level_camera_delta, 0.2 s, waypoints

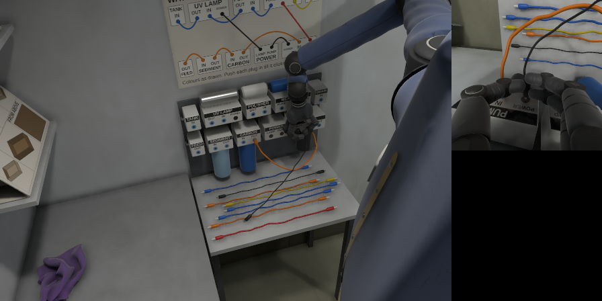R 241 948 1310, 12 98 17, -96 16 -24, 1, tips 0 -14 159, 15 6 160, -15 14 160. Base. Camera 1883, -6 61 79, 100 9 0

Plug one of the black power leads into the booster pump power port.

R499503503500500500499t500515491i500488492m500487493 B500500500
